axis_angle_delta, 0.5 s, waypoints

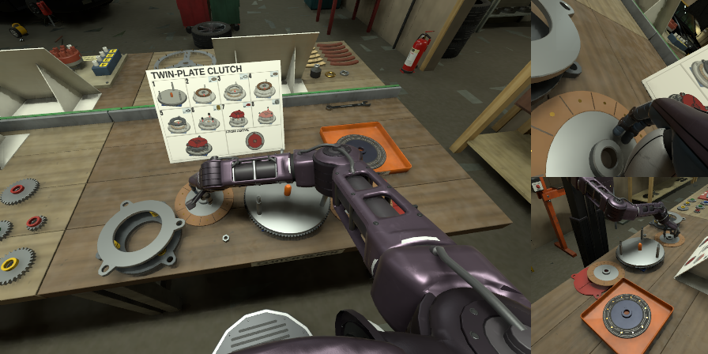R 523 85 873, 0 0 -100, 85 53 0, 47, tips 13 9 104, 20 70 105, 5 69 105, -8 34 55, -18 33 50. Base. Head -13 52. Camera 125 -18 1433, 60 -14 -79, -23 -97 0

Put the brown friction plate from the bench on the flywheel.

position: 0.0 0.1 -1.1; rotation: 0.09 -0.97 0.22 0.1; gripper: 4.7; thumb: 0.0 0.0 0.0; index: 0.0 0.0 0.0; middle: 0.0 0.0 0.0; little: 0.0 0.0 0.0
base: 0.0 0.0 0.0
